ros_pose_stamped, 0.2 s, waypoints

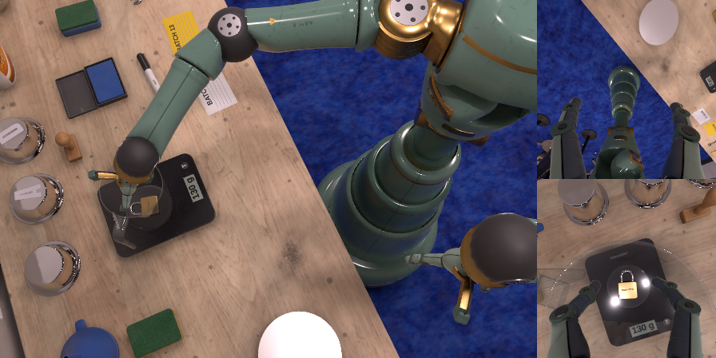R 406 -553 139, 20 -35 -91, -87 -50 0, 50, tips 0 -31 96, 0 30 97. L 399 -11 405, 0 0 -100, 0 -100 0, 83, tips 0 50 96, 0 -49 97. Camera 563 -187 1050, -29 -12 -95, -36 93 -1
right_pose: {position: {x: 0.4064, y: -0.5534, z: 0.1391}, orientation: {x: 0.847, y: -0.489, z: 0.180, w: 0.103}}
right_gripper: {position: 0.0503}
right_thumb: {thumb_x: 0.0000, thumb_y: -0.0312, thumb_z: 0.0965}
right_index: {index_x: 0.0000, index_y: 0.0300, index_z: 0.0970}
left_pose: {position: {x: 0.3986, y: -0.0105, z: 0.4050}, orientation: {x: -1.000, y: 0.000, z: 0.001, w: 0.001}}
left_gripper: {position: 0.0832}
left_thumb: {thumb_x: 0.0000, thumb_y: 0.0497, thumb_z: 0.0964}
left_index: {index_x: 0.0000, index_y: -0.0493, index_z: 0.0967}

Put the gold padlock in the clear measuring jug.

right_pose: {position: {x: 0.4037, y: -0.5499, z: 0.1892}, orientation: {x: 0.848, y: -0.488, z: 0.180, w: 0.103}}
right_gripper: {position: 0.0531}
right_thumb: {thumb_x: 0.0000, thumb_y: -0.0322, thumb_z: 0.0965}
right_index: {index_x: 0.0000, index_y: 0.0320, index_z: 0.0970}
left_pose: {position: {x: 0.3988, y: -0.0104, z: 0.4049}, orientation: {x: -1.000, y: 0.000, z: 0.001, w: 0.000}}
